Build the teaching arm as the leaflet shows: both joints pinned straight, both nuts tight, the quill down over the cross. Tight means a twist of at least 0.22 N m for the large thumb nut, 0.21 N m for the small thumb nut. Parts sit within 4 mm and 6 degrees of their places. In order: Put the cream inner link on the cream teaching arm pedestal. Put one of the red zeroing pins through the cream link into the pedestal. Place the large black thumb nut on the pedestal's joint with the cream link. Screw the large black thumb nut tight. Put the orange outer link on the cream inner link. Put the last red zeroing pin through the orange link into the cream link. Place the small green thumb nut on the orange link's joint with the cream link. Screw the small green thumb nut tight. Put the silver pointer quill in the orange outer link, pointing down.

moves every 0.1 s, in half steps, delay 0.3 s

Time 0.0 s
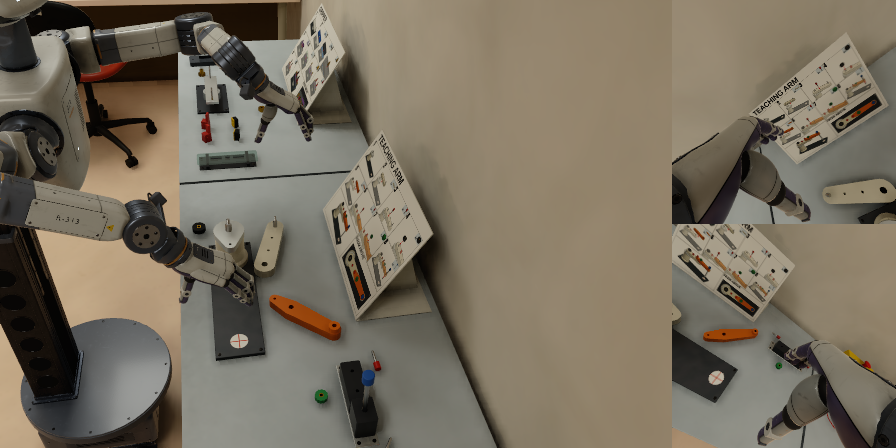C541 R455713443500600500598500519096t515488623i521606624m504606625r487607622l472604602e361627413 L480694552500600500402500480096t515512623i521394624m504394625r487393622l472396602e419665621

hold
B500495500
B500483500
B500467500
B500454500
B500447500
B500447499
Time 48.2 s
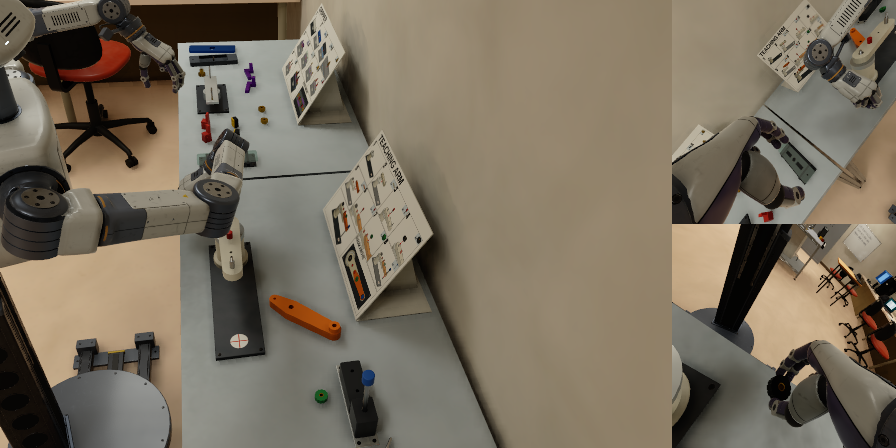C541 R420764560501600500402501481030t515523624i523568625m506568625r491541558l479541552e446701490 L392703622500600500401500515065t515493625i524413626m507413626r490459566l478461560e290671615

R511432486501462502500t501511498i499494499r500501499e508456512
R520436475501462502500r500502499e514456504
R530446466500462500500
R534452461500462500500
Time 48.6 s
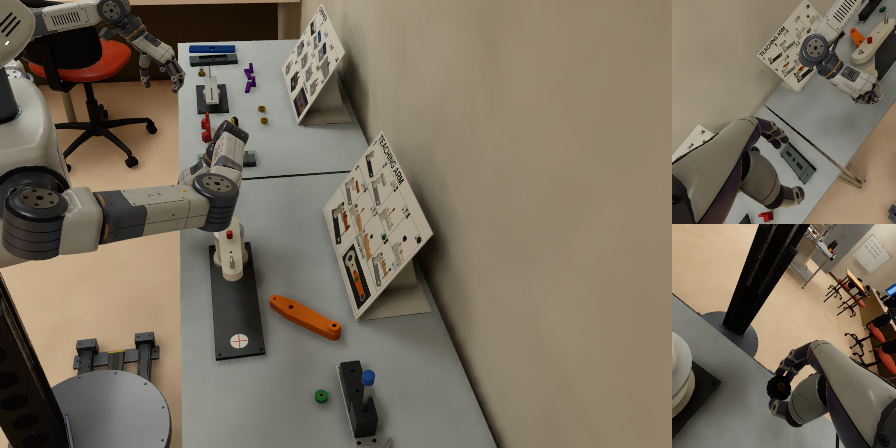C541 R421757559501600500405501469029t515523624i524568625m506568625r490542557l478542551e446697492 L392703622500600500401500515065t515493625i524413626m507413626r490459566l478461560e290671615

R538458458500462500500
R539464455498462501500
R540466453498462501500e521470477
R540468451500462500500e524452476
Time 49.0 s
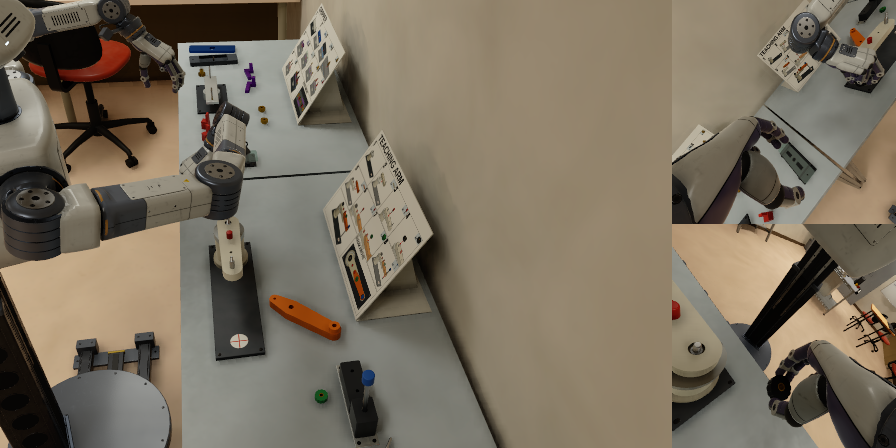C541 R427745553500600502418501443029t515524624i524568626m506568625r490543556l478542551e450689491 L392703622500600500401500515065t515493625i524413626m507413626r490459566l478461560e290671615

R542468450500460500500e523442472
R542470450498462501500e519434474
R542474450499462502500e515432473
R539488455498468501500e513454473
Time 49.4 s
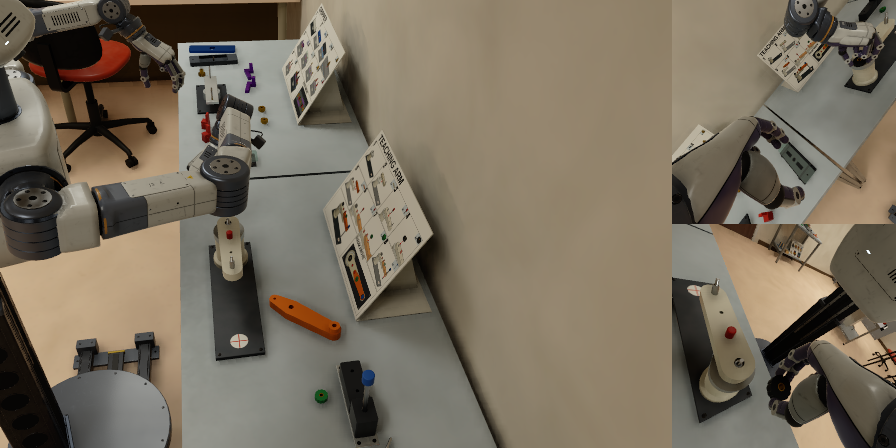C541 R436737543500600502438501422029t515524624i524568626m506568625r490543556l478542551e455681486 L392703622500600500401500515065t515493625i524413626m507413626r490459566l478461560e290671615

R524514474498482501500
R508532493
R502526499
hold
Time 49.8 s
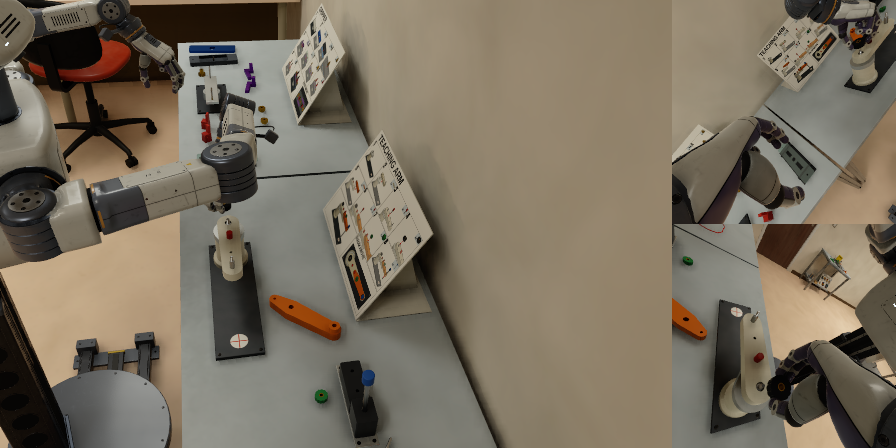C541 R445732532499600501462501408029t515524624i524568626m506568625r490543556l478542551e459669480 L392703622500600500401500515065t515493625i524413626m507413626r490459566l478461560e290671615

hold
hold
R500504500501500496500
R500510500500500494500
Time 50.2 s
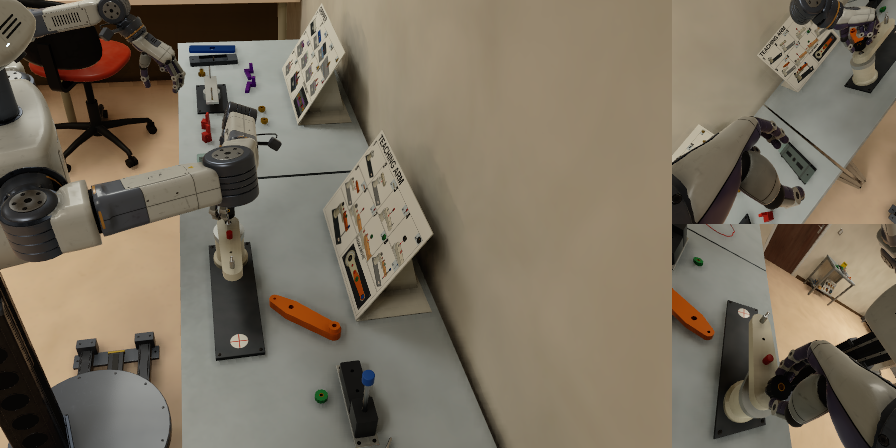C541 R446737532498600501464500407029t515524624i524568626m506568625r490543556l478542551e459671479 L392703622500600500401500515065t515493625i524413626m507413626r490459566l478461560e290671615

R499514498
R499516498499500498500
R500516500
R500516500
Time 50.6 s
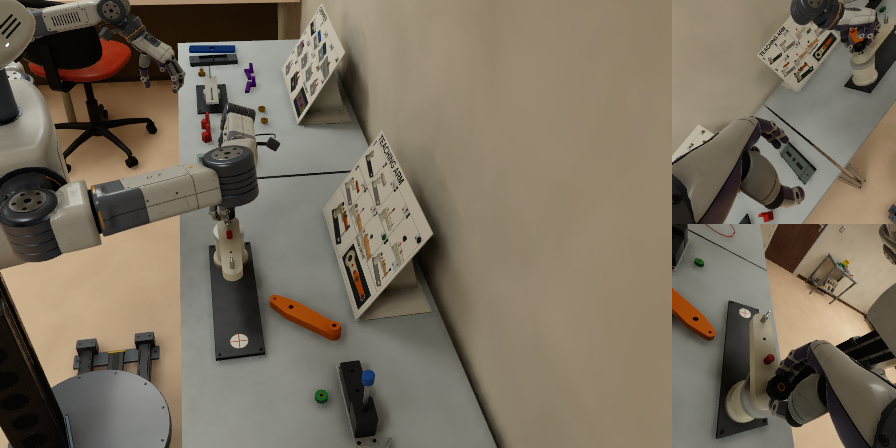C541 R446737531500600501464501407029t515524624i524568626m506568625r490543556l478542551e459671480 L392703622500600500401500515065t515493625i524413626m507413626r490459566l478461560e290671615

hold
R500504500
hold
hold
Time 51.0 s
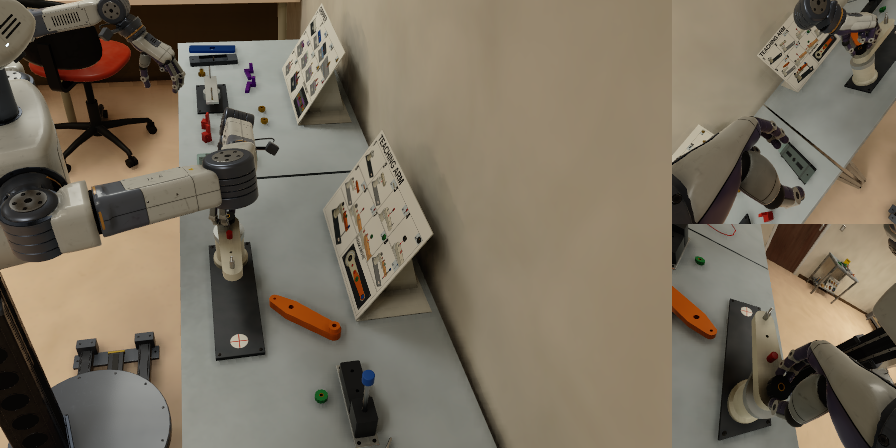C541 R446741531502600501464501407029t515524624i524568626m506568625r490543556l478542551e459673480 L392703622500600500401500515065t515493625i524413626m507413626r490459566l478461560e290671615

R500504500500546500500t502513497i499493498m500495499e508506483
R500504500500592500500t502516496i498492497m500493498
R502504499501610502500t502517496e524516439
R502504499501612502500
R500504500500612500500e525508416
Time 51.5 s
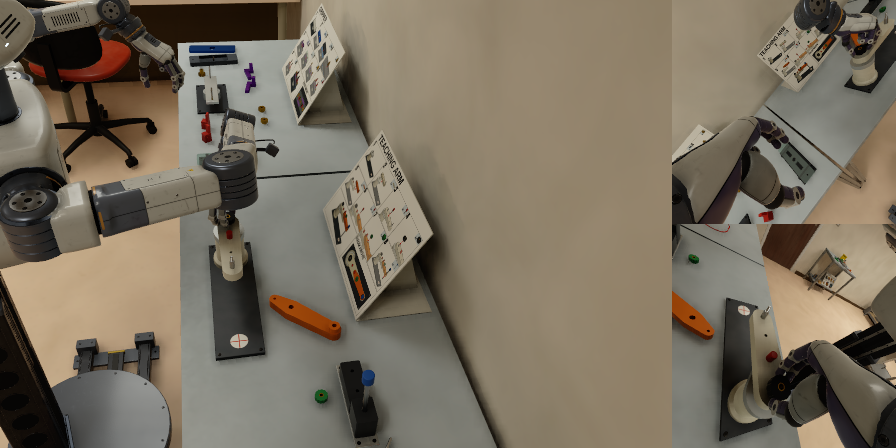C541 R446741531502600501452502412029t515524624i524567625m506567625r490543556l478542551e459674479 L392703622500600500401500515065t515493625i524413626m507413626r490459566l478461560e290671615

R500504500500614500500
R502502499501614502500e519500394
R501502498502614501500e514488398
R501502498502614499500
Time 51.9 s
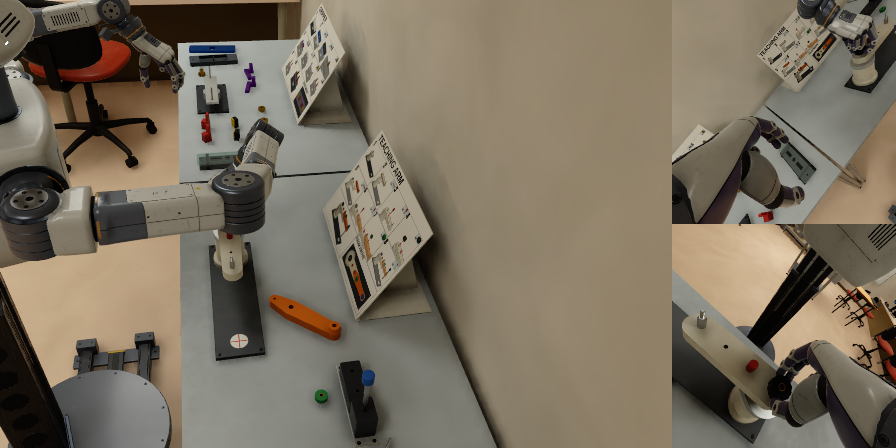C541 R446741531502600499403502475028t514524624i523567625m506567625r490543556l478542551e465676464 L392703622500600500401500515065t515493625i524413626m507413626r490459566l478461560e289671615

R501502498500610500500e501466418
R501502498502592501500e498448449
R501502498502574501500e495432474
R501502498500566500500t504516496i499491498
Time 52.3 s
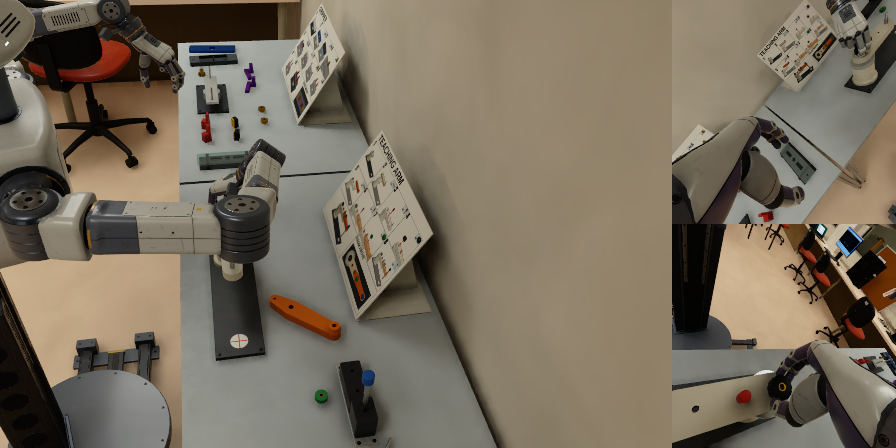C541 R446741532501600498417502555028t514524624i523567625m506567625r490543556l478542551e468674444 L392703622500600500401500515065t515493625i524413626m507413626r490459566l478461560e290671615

R502502499500558500500
R500502500502548499500e485422527
R499502498500542500500e481422537
R499502496499538502500
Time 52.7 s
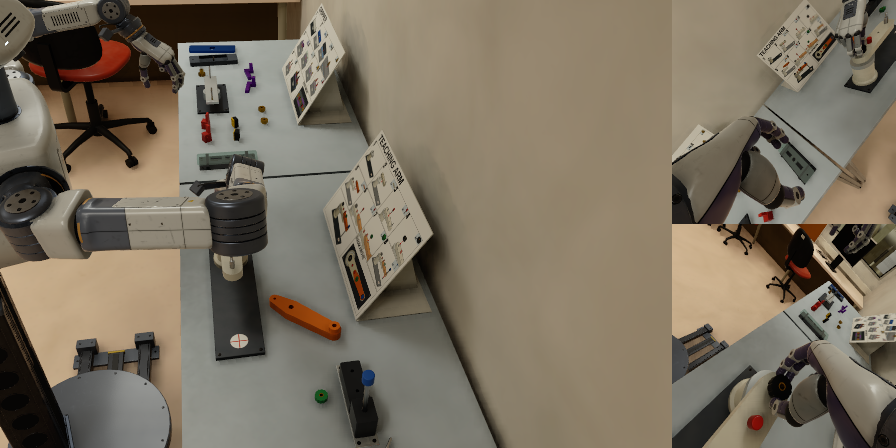C541 R446741532500600498463502593028t515525624i524568625m506568625r490543556l478542551e467660437 L392703622500600500401500515065t515493625i524413626m507413626r490459566l478461560e290671615

R499502498501538502500
R499502498500538500500e510534483
R499504496500552500500
R499504498498576501500e513562500
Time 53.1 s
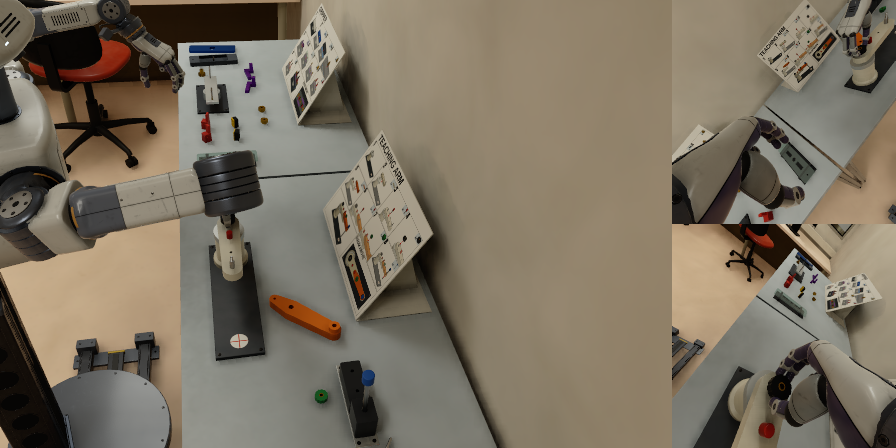C541 R446741532499600498494502600028t515525624i524568625m506568625r490543556l478542551e464647442 L392703622500600500401500515065t515493625i524413626m507413626r490459566l478461560e290671615

R499502498500594500500
R499502498499604498500e505544561
R499502498499612498500
R499502498498614499500e494526602
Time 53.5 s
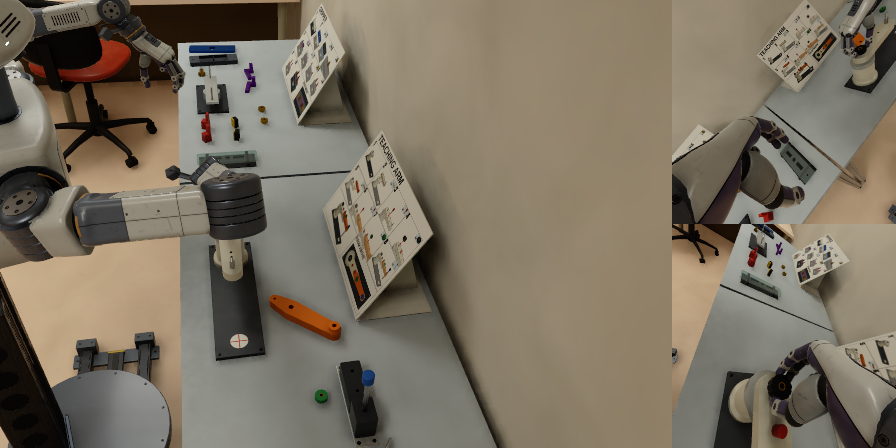C541 R446741532498600499534502594028t515525624i524568625m506568625r490543556l478542551e467657439 L392703622500600500401500515065t515493625i524413626m507413626r490459566l478461560e290671615

R499500498498614501500
R500500500498612501500e481538593
R499500498498600499500
R499500498498556499500
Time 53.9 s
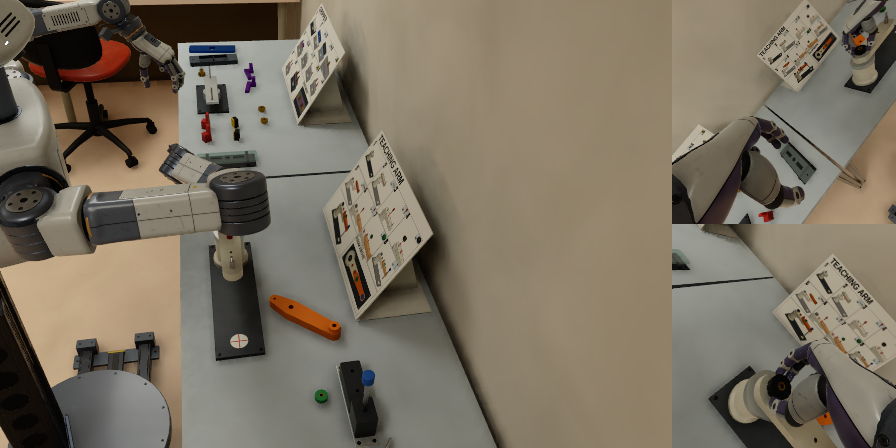C541 R447741532498600501591501541028t516525624i524568625m506567625r490543556l478542551e467665454 L392703622500600500401500515065t515493625i524413626m507413626r490459566l478461560e290670615

hold
R499500498
R499500498498502501500
hold
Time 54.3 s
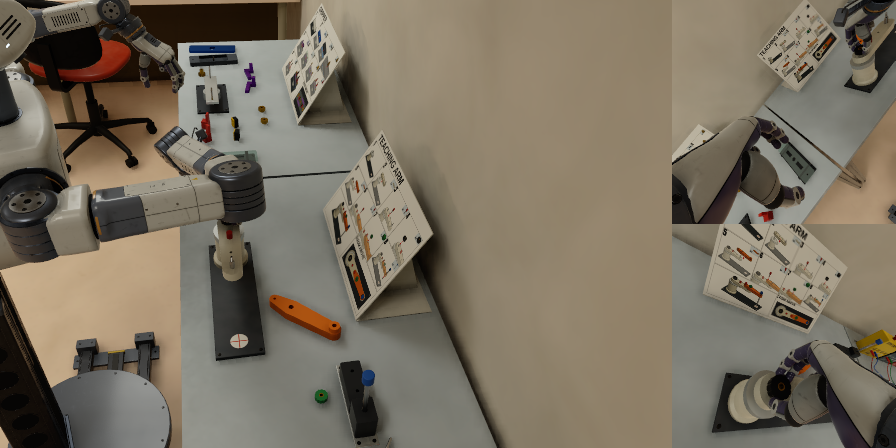C541 R447741532499600502597501476028t516524624i524567625m506567625r490543556l478542551e464672469 L392703622500600500401500515065t515493625i524413626m507413626r490459566l478461560e290672615

hold
Rt501511498i499494499m500495499
R500498500498500501500t500502500i500499500m500499500
R500494500t500498500i500501500m500501500
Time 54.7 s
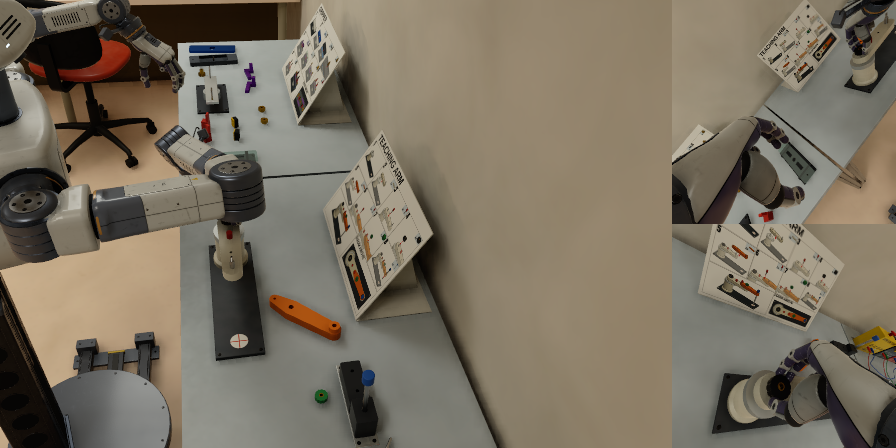C541 R447741532499600501597501475028t516524624i524568625m506567625r490543556l478542551e463672469 L392703622500600500401500515065t515493625i524413626m507413626r490459566l478461560e290672615

R500490500500492500500t500497500i500503500m500504500
R500490500500454500500t500494500i500506500m500508500r500499501l500500501e509474468
R500496500500412500500t499495500i500507500m500508500r500498504l500498504e517458437
R500500500500390500500t499497500i499504500m500505500r500499503l500499503
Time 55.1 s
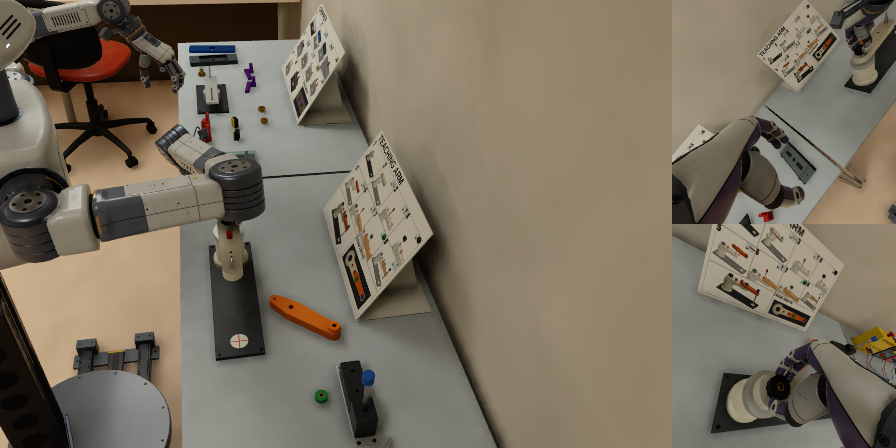C541 R447741532499600500597501475031t516523625i524569625m506568625r490543556l478542551e463672470 L392703622500600500401500515065t515493625i524413626m507413626r490459566l478461560e290672615

R499500498500388500500r500499506l501498505e515472402
R499500498501388502500l500500503
R501498502502388501500l500500503e503474401
R502500501502394501500r500500502l500500502
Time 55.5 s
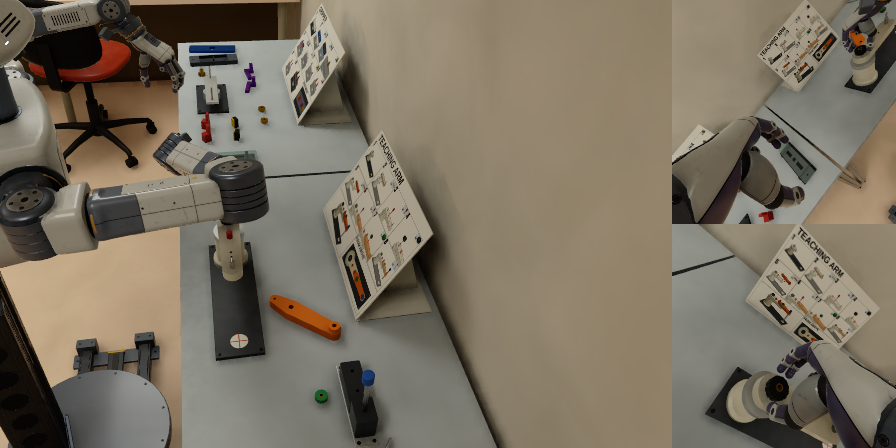C541 R447740532499600499596501528044t516517624i524576625m506576625r490542559l478541554e466665459 L392703622500600500401500515065t515493625i524413626m507413626r490459566l478461560e290671615

R500500500501402502500r500500502e492458457
R500500500502420501500
R501498502502442501500r500499501l501500501e486440510
R501500502501454502500r500499501
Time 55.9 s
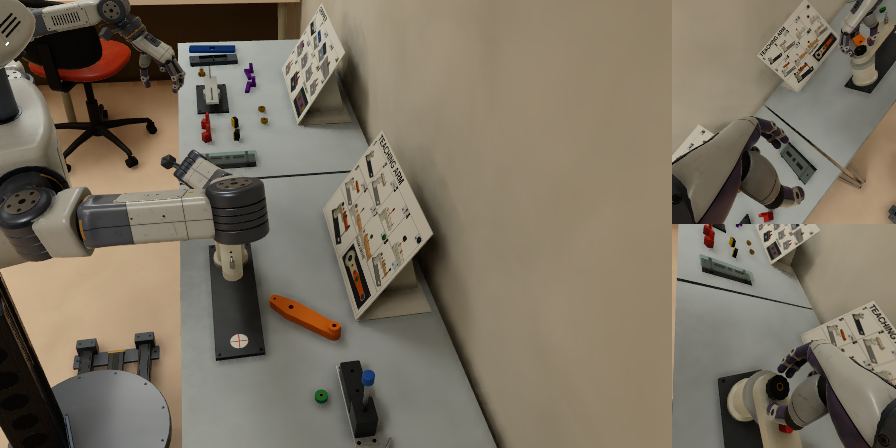C541 R446740532499600498545502589044t515517624i523576625m506577625r490541564l478540558e467659440 L392703622500600500401500515065t515493625i524413626m507413626r490459566l478461560e290671615

R502498501500460500500l501499501
R502498501502462499500e501504498
R502500501502458499500
R501502498500450500500
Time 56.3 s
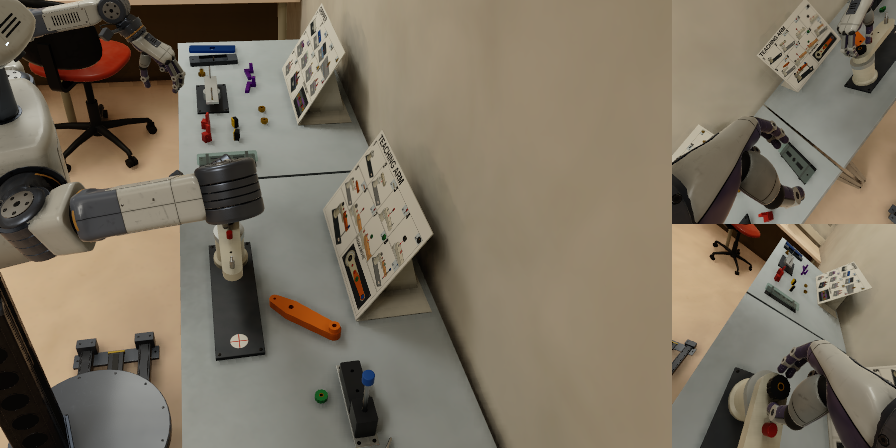C541 R446740532500600498498502600044t515517624i523576625m506577625r490540565l479540559e464647440 L392703622500600500401500515065t515493625i524413626m507413626r490459566l478461560e290671615

R499500498500442500500
R498500501500440500500
R499500502500430500500e507562519
R499500502500410500500
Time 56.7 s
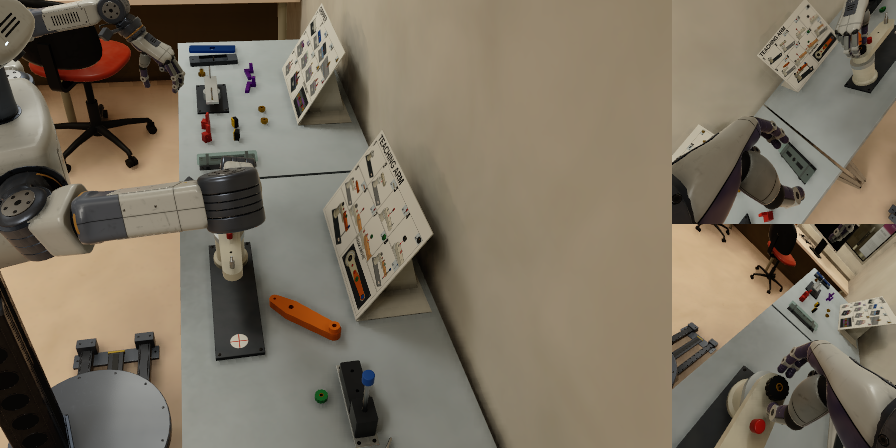C541 R446740532501600499466502594044t515517624i523576625m506577625r490540566l479539560e466655438 L392703622500600500401500515065t515493625i524413626m507413626r490459566l478461560e290671615

R500500500500394500500e501542575
R500502500500388500500
R499500502500388500500e489514599
R498500501498388499500
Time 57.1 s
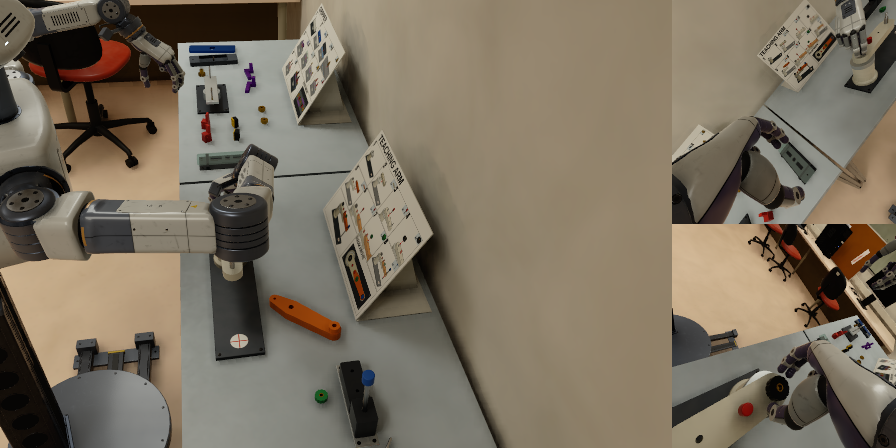C541 R446739532501600499422502563044t515517624i523576625m506577625r490540566l479539560e468669441 L392703622500600500401500515065t515493625i524413626m507413626r490459566l478461560e290671615

R500500500498386499500e475494601
R500502500499386498500
R500502500499386496500e473488579
R501502498499388496500
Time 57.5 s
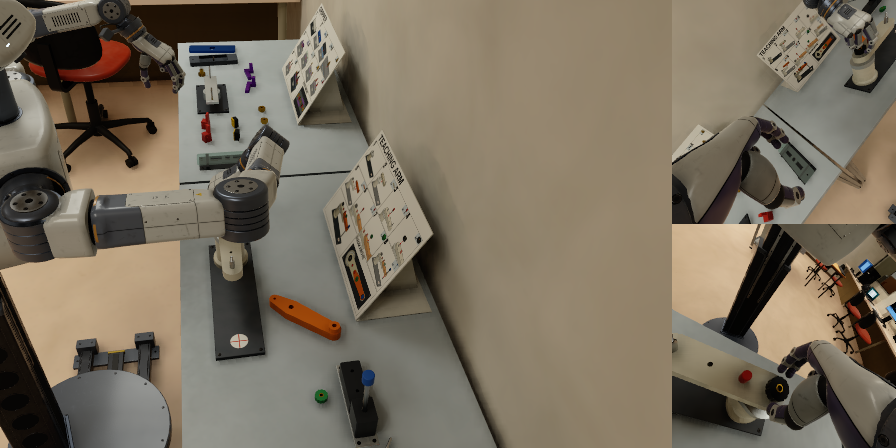C541 R446740531501600501400501495044t515517624i523576625m506577625r490540566l479539560e466674461 L392703622500600500401500515065t515493625i524413626m507413626r490459566l478461560e290672615

R502500499499408496500e480480545
R502500501499452496500
hold
hold
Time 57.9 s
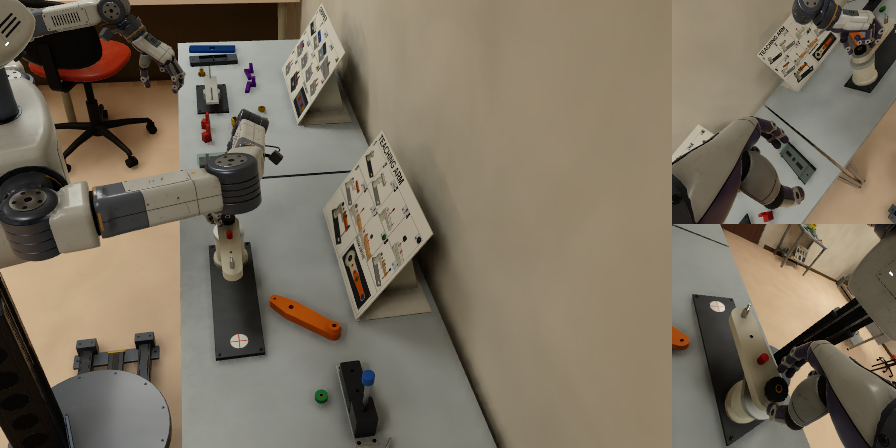C541 R446740531499600502445501416044t515517624i523576625m506577625r490540566l479539560e460672477 L392703622500600500401500515065t515493625i524413626m507413626r490459566l478461560e290671615

hold
hold
R500508500t500505500i500495500m500495500
R500514500
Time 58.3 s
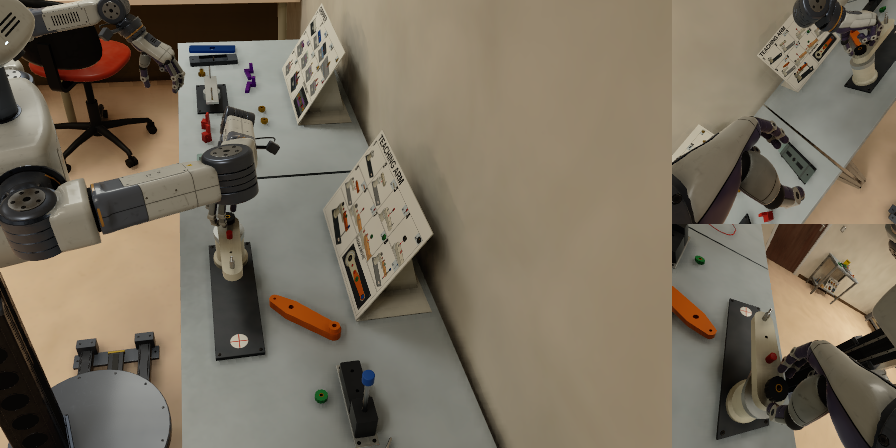C541 R446740531500600501464501407044t515517624i523576625m506577625r490540566l479539560e459670480 L392703622500600500401500515065t515493625i524413626m507413626r490459566l478461560e290671615

Rt500505500i500495500m500495500
R500504500t500504500i500495500m500495500
R498500501t499504500i500495500m500495500
Rt500499500i500498500m500495500
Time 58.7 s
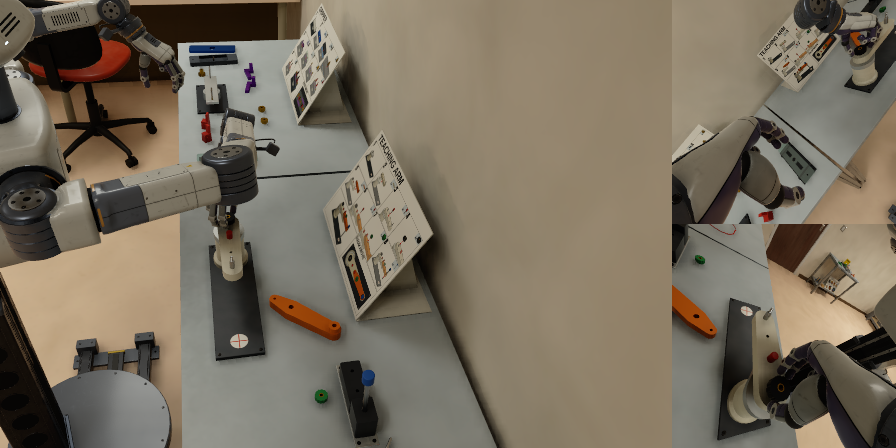C541 R446741531501600501464501407037t515520624i523572625m506573625r490540566l479539560e459671480 L392703622500600500401500515065t515493625i524413626m507413626r490459566l478461560e290671615

Ri500501500m500495500
R500500500500508500500t500506499i500497499m500498499
R500500500500546500500t500513497i499493498m500497498r500501498l500500498
R500500500500586500500i499494499r500500497e518516461
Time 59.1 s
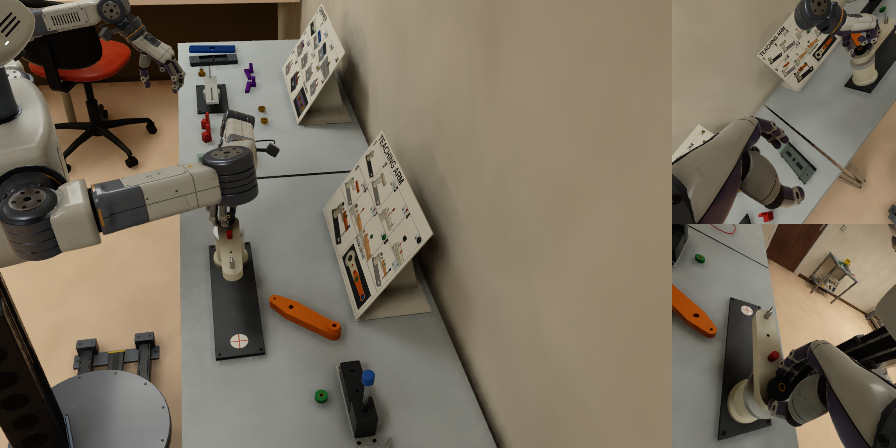C541 R446742531501600501464501407031t515522625i524568626m506568626r490540566l479539560e459672480 L392703622500600500401500515065t515493625i524413626m507413626r490459566l478461560e290671615

R500500500501608502500t502513497i499494499m500496498r500500497l501500497e524512441
R500500500501612502500t503514497i499493498m500495498r500500497
R500500500500612500500t503515497i499492498m500494498r500500497l501501497e526508417
R502500499500612500500t503517496i499491498m500493498r500500497e523498408
